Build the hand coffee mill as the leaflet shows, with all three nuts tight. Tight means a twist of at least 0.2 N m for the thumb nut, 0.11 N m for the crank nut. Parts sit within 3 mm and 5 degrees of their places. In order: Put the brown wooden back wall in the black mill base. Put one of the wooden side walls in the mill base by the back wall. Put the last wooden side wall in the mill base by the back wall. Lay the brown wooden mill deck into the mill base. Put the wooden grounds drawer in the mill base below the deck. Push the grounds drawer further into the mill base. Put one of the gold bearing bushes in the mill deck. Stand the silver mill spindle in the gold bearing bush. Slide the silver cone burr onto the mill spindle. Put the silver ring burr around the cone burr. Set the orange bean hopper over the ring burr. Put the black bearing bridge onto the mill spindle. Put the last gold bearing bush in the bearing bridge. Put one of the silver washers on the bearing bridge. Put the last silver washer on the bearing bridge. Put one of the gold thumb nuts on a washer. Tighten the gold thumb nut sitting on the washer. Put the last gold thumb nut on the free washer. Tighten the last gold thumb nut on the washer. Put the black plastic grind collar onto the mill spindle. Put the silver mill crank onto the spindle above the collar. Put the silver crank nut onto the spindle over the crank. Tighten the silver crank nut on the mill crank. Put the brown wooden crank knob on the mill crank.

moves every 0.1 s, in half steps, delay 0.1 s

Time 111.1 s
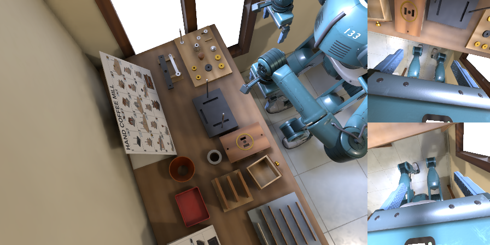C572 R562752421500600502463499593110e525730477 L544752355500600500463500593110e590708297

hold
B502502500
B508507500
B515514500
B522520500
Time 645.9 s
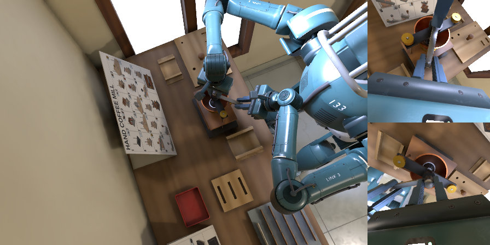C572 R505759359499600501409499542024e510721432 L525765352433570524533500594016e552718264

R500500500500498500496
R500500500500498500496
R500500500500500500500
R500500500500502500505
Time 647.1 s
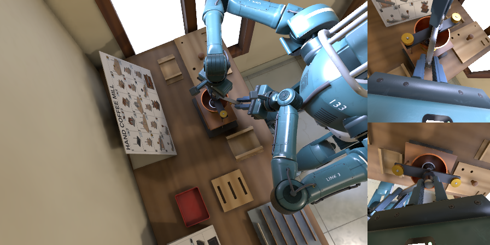C572 R505759360500600501429499571023e510720433 L524765352433570524533500594016e552718264

R500500500500572500500
R500500500500570500500e502490503
R500500500500570500500
R500500500500572500500
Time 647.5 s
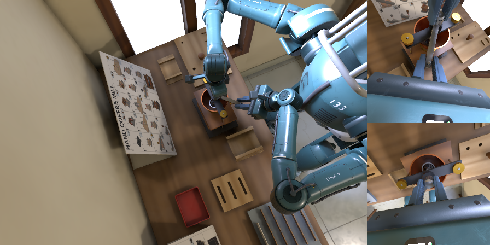C572 R505759360500600501475499597023e510719433 L524765352433570524533500594016e552718264

R500500500500572500500
R501500502500572500500
R501498502500570500500
R500498500500570500500
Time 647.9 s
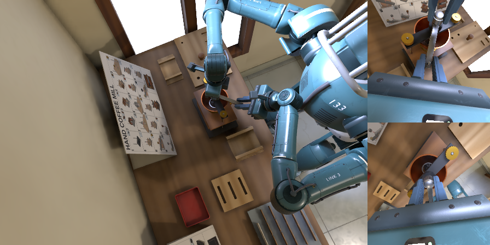C572 R505759359501600501529499596023e510718433 L524765352433570524533500594016e552718264

R498500501500572500500
R498500501500572500500e502490499
R500500500500572500500e502488503
R499500498500570500500
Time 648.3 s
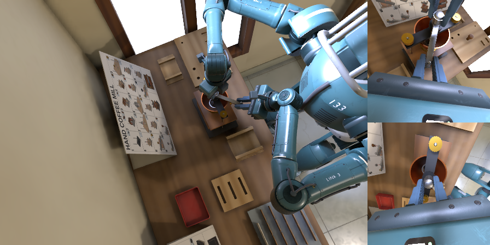C572 R505759360501600500574499567023e510717433 L525765352433570524533500594016e552718264

R500500500500570500500
R500498500500572500500
R500498500500572500500
R500500500500572500500
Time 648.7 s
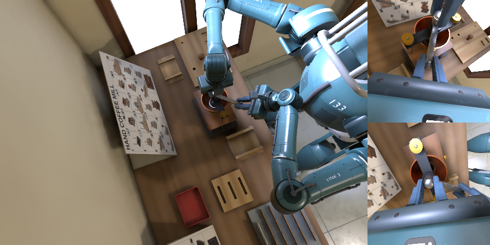C572 R505759359501600500598499520023e510716433 L524765352433570524533500594016e552718264

R500500500500572500500
R500500500500572500500
R500500500500570500500e502490503
R500500500500572500500
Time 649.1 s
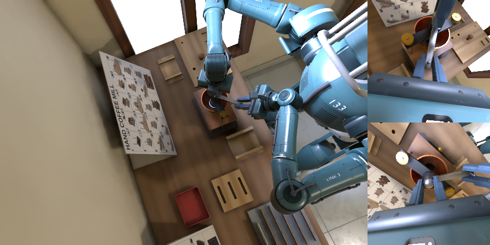C572 R505759359501600499594499466023e510716433 L524765352433570524533500594016e552718264

R500500500500572500500
R500500500500570500500
R500500500500572500500
R500500500500572500500
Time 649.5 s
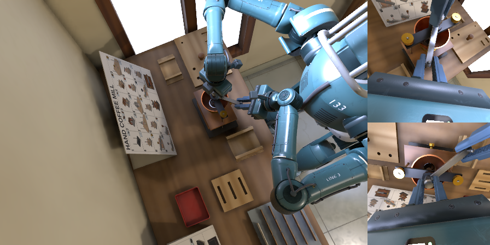C572 R505759359500600499564499423023e511714433 L524765352433570524533500594016e552718264

R500500500500572500500
R500500500500570500500e502490499
R500500500500570500500e502488499
R500500500500572500500
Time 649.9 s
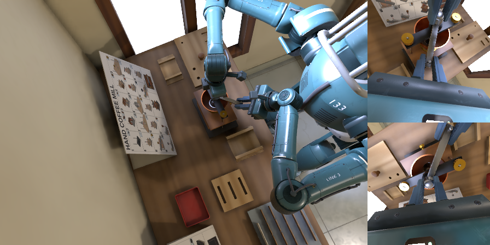C572 R505759359499600499515499401023e511713434 L525765352433570524533500594016e552718264

R500500500500572500500
R500498500500572500500
R500498500500572500500
R501498502500570500500
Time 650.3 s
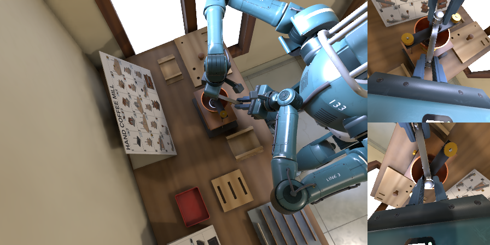C572 R505759359499600499461499408023e511712434 L524765352433570524533500594016e552718264

R501498502500570500500
R500498500500568500500
R500498500502558499500e502488499
R500498500500542500500
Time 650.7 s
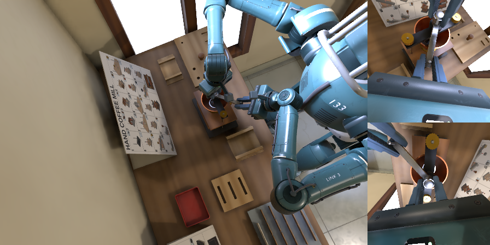C572 R505759359498600500420498440023e511712434 L524765352433570524533500594016e552718264

R501496502500522500500
hold
hold
hold
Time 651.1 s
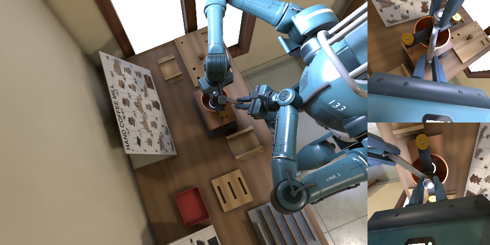C572 R505758359498600500410498456023e512710434 L524765352433570524533500594016e552718264

R500498500500500500514
R500498500500500500510
hold
hold
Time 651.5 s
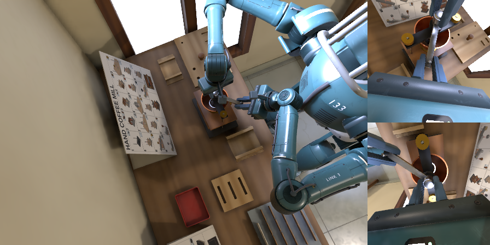C572 R505758359498600500410498456023e512710434 L524765352433570524533500594016e552718264

hold
hold
R500502500500492500500
R500504500500476500500
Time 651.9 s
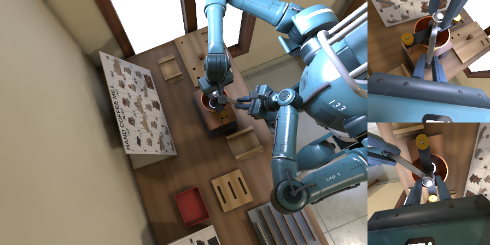C572 R505758359498600500410498456033e512710434 L524765352433570524533500594016e552718264

R498506501500452500500
R498504501502428499500
R500500500500410500500
R500500500500404500500
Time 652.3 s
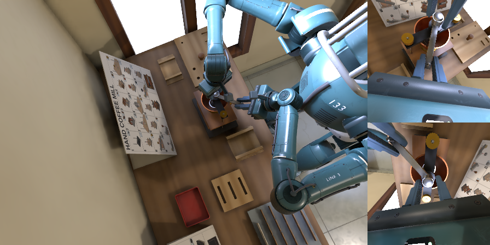C572 R505759359499600500430499428033e511712434 L524765352433570524533500594016e552718264

R500500500500404500500e499502498
R500500500500406500500
R500500500500404500500
R500502500500404500500
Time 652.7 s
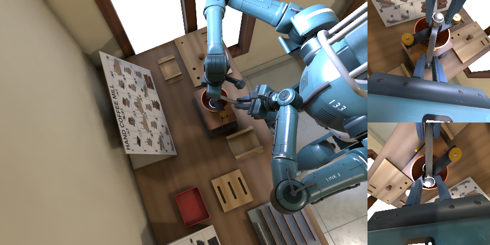C572 R505759359499600499495499400033e511713434 L524765352433570524533500594016e552718264

R499500498500404500500
R499500498500406500500
R500500500500406500500e500500500
R501502502500404500500
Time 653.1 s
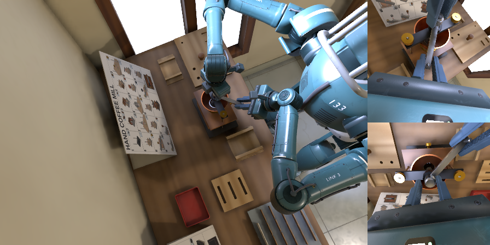C572 R505759359500600499562499422033e510715433 L525765352433570524533500594016e552718264

R501500502500404500500
R501500502500404500500
R500500500500404500500
R500502500500404500500
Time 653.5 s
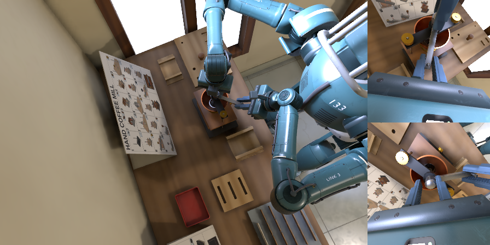C572 R506759359501600499598499483033e510716433 L524765352433570524533500594016e552718264

R500500500500404500500e500500500
R500498500500406500500
R500498500500406500500
R500502500500404500500
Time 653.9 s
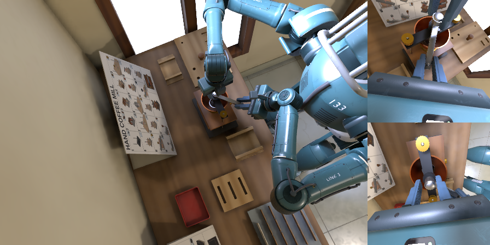C572 R506759359501600500585499552033e510717433 L524765352433570524533500594016e552718264

R500502500500404500500
R499500498500404500500
R499500498500404500500e499500498
R500500500500404500500
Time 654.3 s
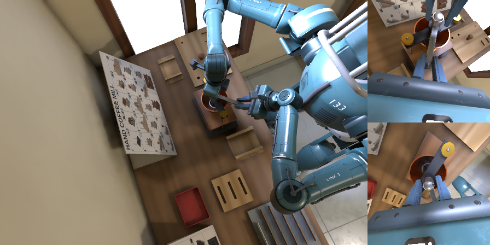C572 R505759359501600501530499595033e510719433 L525765352433570524533500594016e552718264

R501500502500406500500
R500500500502404499500
R500500500500404500500
R500500500500404500500
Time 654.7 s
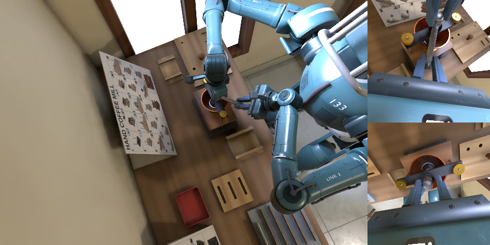C572 R505759360500600501459499591033e510720433 L525765352433570524533500594016e552718264

R500500500500414500500
R499498498500432500500e500496500
R498500501500456500500
R498498501500480500500
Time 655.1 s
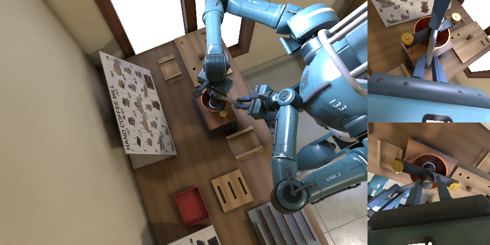C572 R505759359500600501413499549033e510720432 L524765352433570524533500594016e552718264

R500500500
hold
R500500500500502500496
R500500500
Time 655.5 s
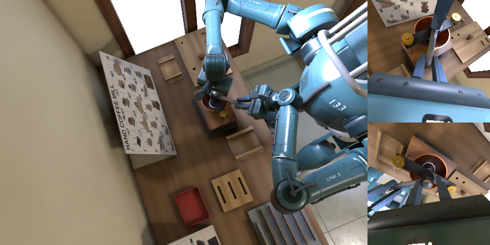C572 R505759359499600501409499541033e510720433 L524765352433570524533500594016e552718264

R500500500500500500496
R500500500500500500496
R500500500500500500496
R500500500500500500496
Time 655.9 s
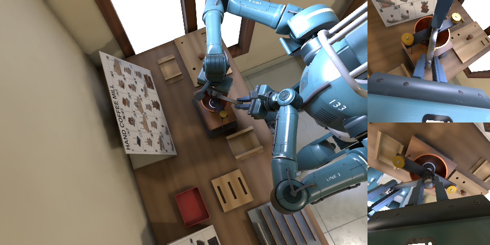C572 R505759359500600501409499542025e510720433 L524765352433570524533500594016e552718264

hold
R500500500500500500496
hold
R500500500500500500505
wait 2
R500500500500514500500
R500500500500528500500
R500500500500544500500
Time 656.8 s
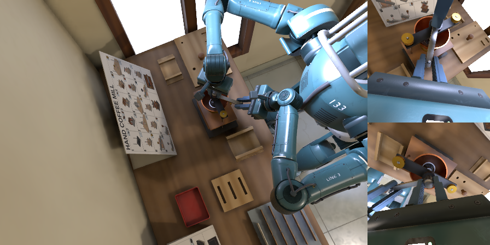C572 R505759359499600501411499545024e510720433 L524765352433570524533500594016e552718264

R501500502500556500500
R500500500500560500500
R500500500500562500500
R500500500500562500500
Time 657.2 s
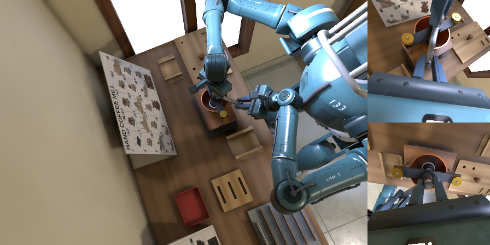C572 R505759360500600501434499575024e510720433 L524765352433570524533500594016e552718264

R500500500500562500500
R500500500500562500500
R499500498500562500500e501490502
R500500500500562500500
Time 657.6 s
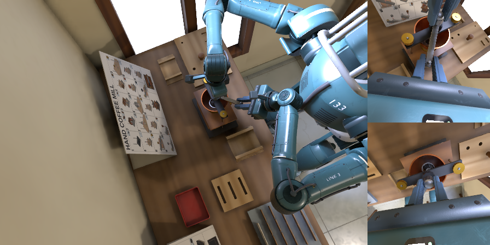C572 R505759360500600501476499597024e510720433 L524765352433570524533500594016e552718264

R500500500500562500500
R500500500500562500500
R500500500500562500500
R500500500500562500500
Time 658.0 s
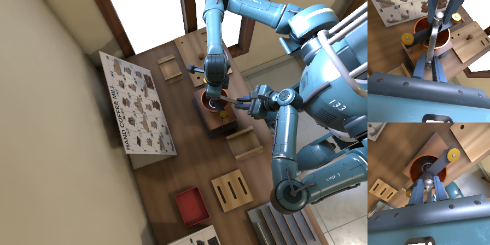C572 R505759359501600501522499597024e510718433 L524765352433570524533500594016e552718264

R500500500500562500500
R498500501500562500500
R498500501500562500500
R500500500500562500500e502490503
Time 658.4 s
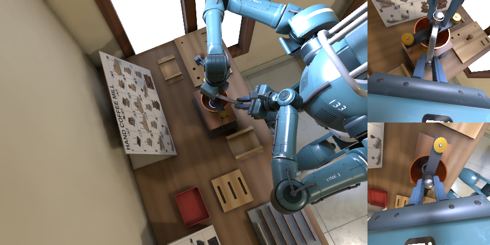C572 R505759359501600501564499577024e510718433 L524765352433570524533500594016e552718264

R500500500500562500500
R500500500500560500500
R501500502500560500500
R501500502500562500500
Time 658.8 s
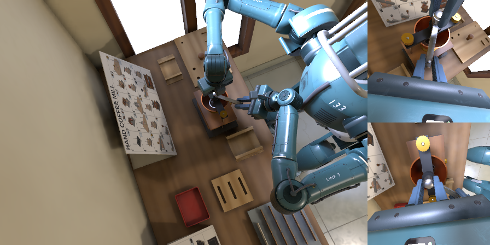C572 R505759359502600500592499540024e510717433 L525765352433570524533500594016e552718264

R500500500500562500500
R500500500500562500500
R500502500500562500500
R500502500500562500500
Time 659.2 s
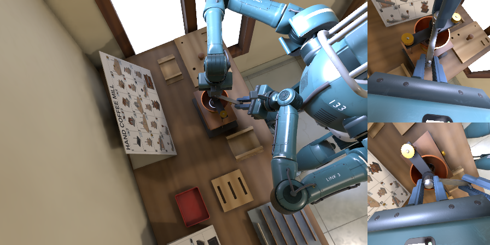C572 R505759359501600499600499494024e510716433 L524765352433570524533500594016e552718264

R500502500500562500500e501490502
R500500500500562500500
R502500499500562500500
R502500499500562500500
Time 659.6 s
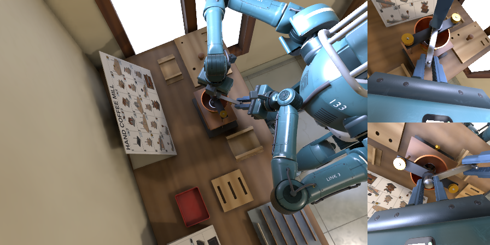C572 R505759359501600499586499449024e511715434 L524765352433570524533500594016e552718264

R500500500500562500500
R499500498500562500500
R499500498500562500500
R499500498500560500500
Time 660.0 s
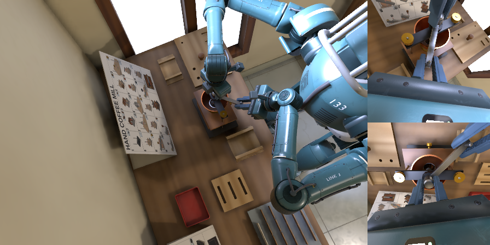C572 R505759359500600499553499416024e511714433 L525765352433570524533500594016e552718264

R499500498500562500500e502490499
R500498500500562500500
R500498500498562501500
R500498500498562501500
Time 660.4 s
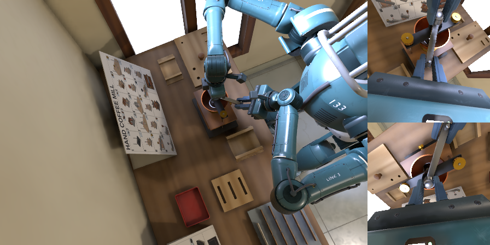C572 R505759359499600499510499400024e511713433 L525765352433570524533500594016e552718264

R500498500500562500500
R498498501500562500500
R498498501500562500500
R500500500500562500500
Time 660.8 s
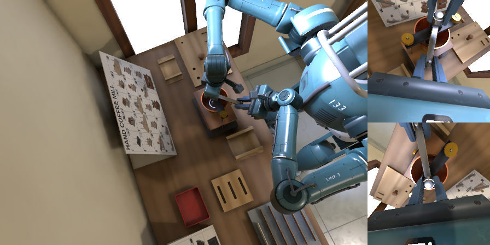C572 R505759359499600499464499407024e511713433 L524765352433570524533500594016e552718264

R500500500500562500500
R500500500500562500500e503490501
R501500502500560500500e504488502
R501500502500548500500
